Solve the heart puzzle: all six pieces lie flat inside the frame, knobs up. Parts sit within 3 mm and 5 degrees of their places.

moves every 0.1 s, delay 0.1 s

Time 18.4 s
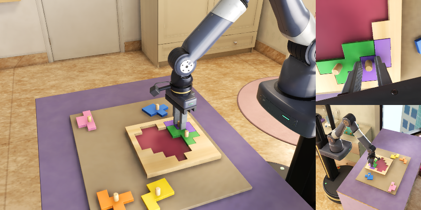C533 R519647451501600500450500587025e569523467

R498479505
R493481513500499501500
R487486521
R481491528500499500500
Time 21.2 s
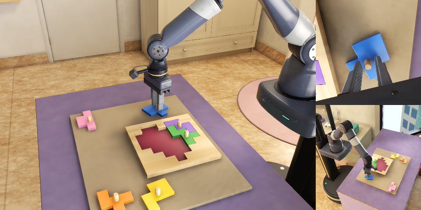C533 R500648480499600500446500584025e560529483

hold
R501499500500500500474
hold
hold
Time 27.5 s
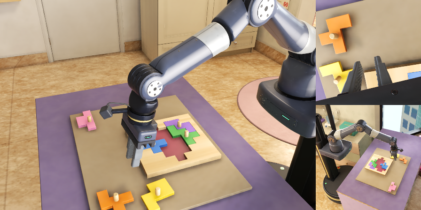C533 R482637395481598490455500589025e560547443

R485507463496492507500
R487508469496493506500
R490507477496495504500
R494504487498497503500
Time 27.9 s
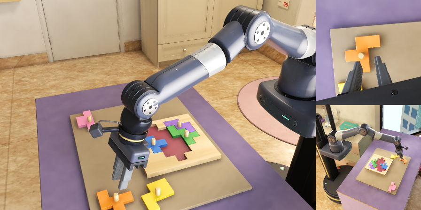C533 R476640379474595483445500583025e557560436

R497501495
hold
R500498501499500500500
hold
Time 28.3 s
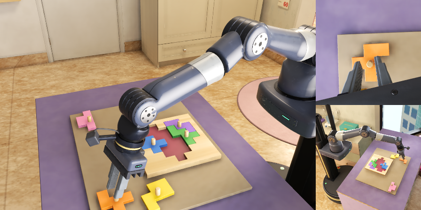C533 R474642376472594481442499582025e557565435

hold
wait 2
R500499502
hold
hold
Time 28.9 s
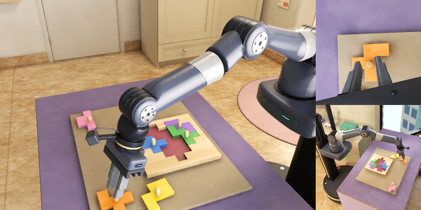C533 R474642376472594480442500582025e557565435

hold
R501507501500499500500
R501514501
R500514501
R500508501
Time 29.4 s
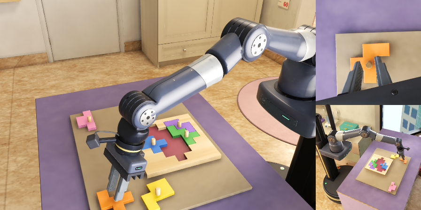C533 R474645376472594480442500581025e556566435

R501503502
hold
R501499501
R500499500500500500474
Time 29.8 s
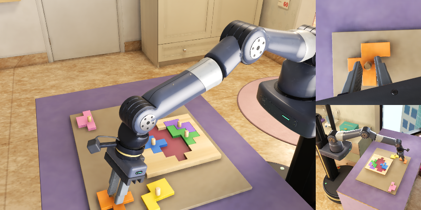C533 R474648376472594480442500581025e556567435

hold
hold
hold
R501498502
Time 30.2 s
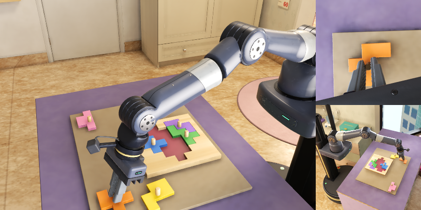C533 R473648376472594480442500581012e556568435

R501490502
R502480501
R504475504
R508476509
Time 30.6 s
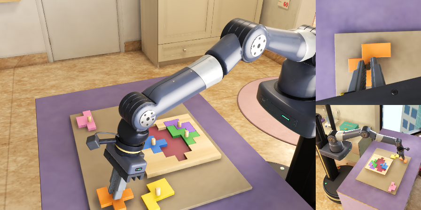C533 R474644376472594480442500581011e556565435

R516481518
R525487527
R531491534500501500500
R535492538
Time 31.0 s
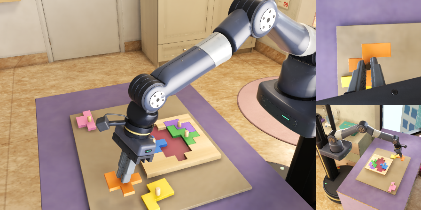C533 R479636381472594480442500581011e561548439

R536495540
R536498541
R537501542501501499500
R537502540
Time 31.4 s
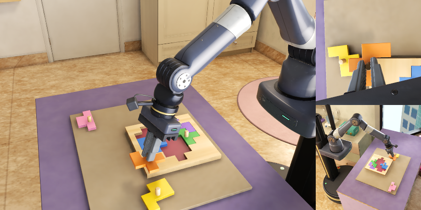C533 R496634400471594480442500582011e570529449

R532503536500501500500
R527504531
R521506524
R515509518
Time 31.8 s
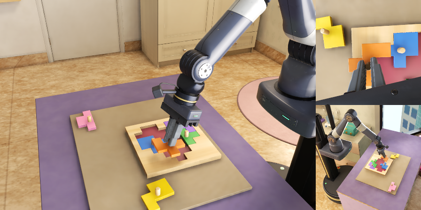C533 R510635415471594480444500583011e577519456

R509513511
R504515504
R501511501
R501505501
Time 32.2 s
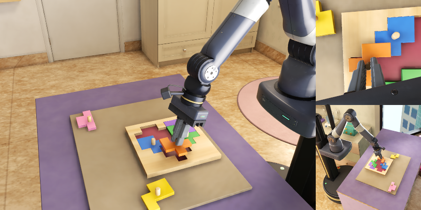C533 R514641420471594481444500583011e577519457

R501501501
hold
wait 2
R501500501
R501501500500501500500
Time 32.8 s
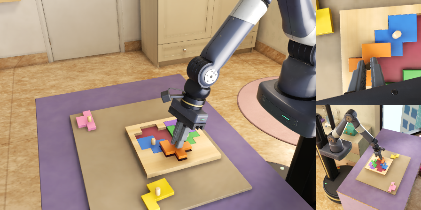C533 R514642420471594481444500583011e576520457

R501502499
R501503499
R500504500
R500505501
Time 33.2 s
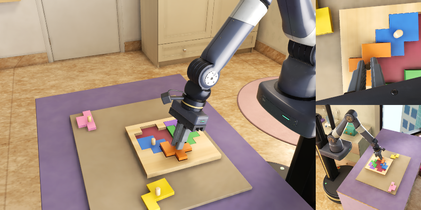C533 R514643419471594481444500583011e576521456

R500505501
R501504500
R501503500
hold
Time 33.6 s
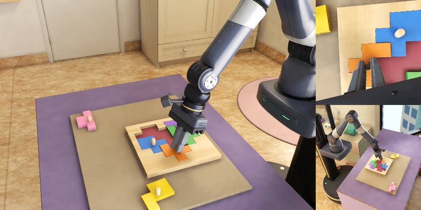C533 R514646419471594481444500583011e574522455

R501499501
hold
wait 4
R500500501500500500514
hold
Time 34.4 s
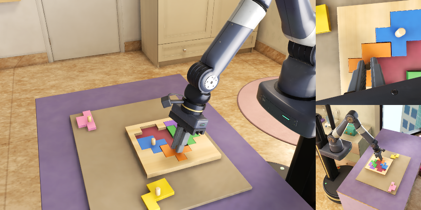C533 R514646419471594481444500583011e574522455

hold
hold
R501498500
R501491500
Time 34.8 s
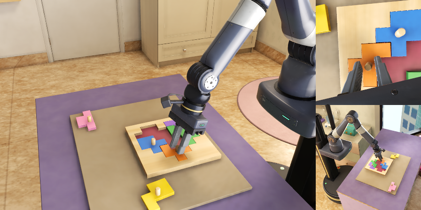C533 R514646419471594481444500583025e574522455

R500483499500499500500
R497481491501494498500
R493484481503488496500
R489489469506481494500
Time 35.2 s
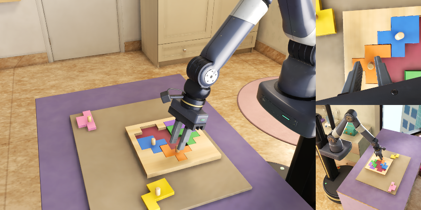C533 R514641417473594481441500581025e576520456

R486492459508476492500
R485497454509473492500
R485502455510473494500
R486506458510474495500
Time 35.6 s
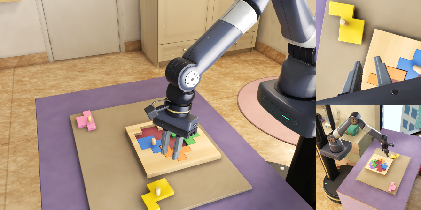C533 R509637403487598484421500561025e571530447

R487509461509476496500
R489510469507481498500
R492509478505487499500
R496504489502493500500
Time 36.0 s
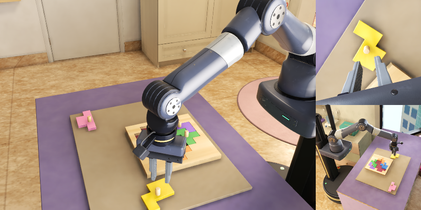C533 R502642384499600498403500524025e564551434

R498501497
hold
hold
R500506501
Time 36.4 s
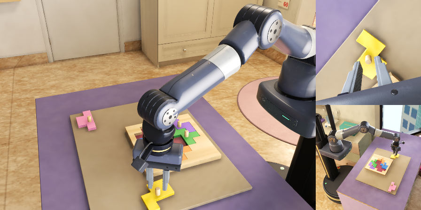C533 R501643381500600500402500518025e563556432

R500513501
R501513501
R501508501500500500474
R501504501
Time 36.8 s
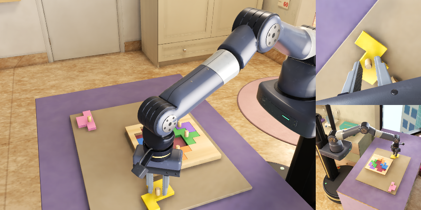C533 R501648381500600500402500518025e562558431

hold
hold
R500497501
R500489502
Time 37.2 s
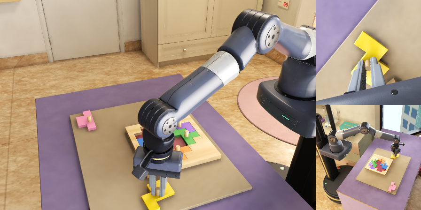C533 R501649381500600500402500518011e562559431

R500480502500501500500
R501475504500503500500
R502476509500507500500
R503481518500515500500
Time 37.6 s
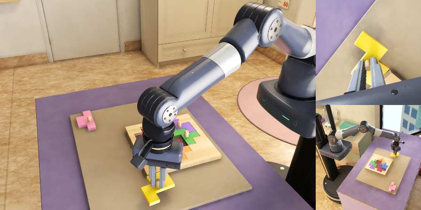C533 R501640382500600500402500521011e563555432

R504488526500524500500
R506492534500531500500
R508493539500534500500
R508494541500535500500
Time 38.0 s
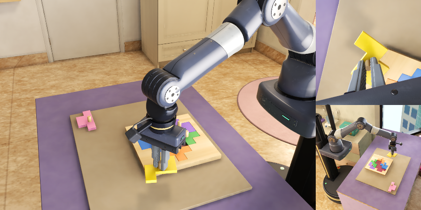C533 R502636392499600500414500552011e565544438

R508496540500536499500
R507498540500536499500
R507499541500536500500
R507500541500536500500
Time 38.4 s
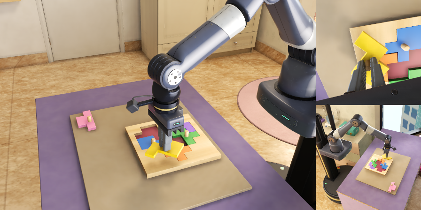C533 R506635411500600500459500591011e567533448

R507501540500536500500
R507502536500532500500
R506503531500527500500
R505505524501521500500
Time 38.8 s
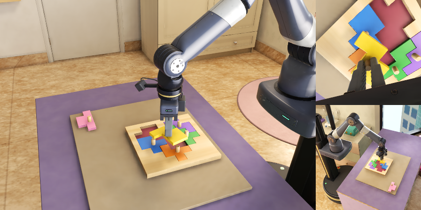C533 R509636427500600500509501600011e569526456

R504508517501515500500
R502512509500508500500
R501515504500503500500
R500511501
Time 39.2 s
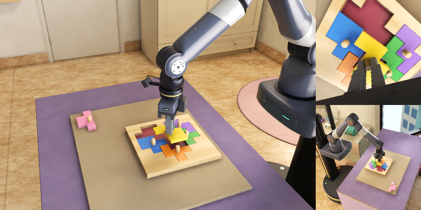C533 R510640434500600500528500596011e568525459

R501506501
hold
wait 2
R501499500
R502501499500501500500
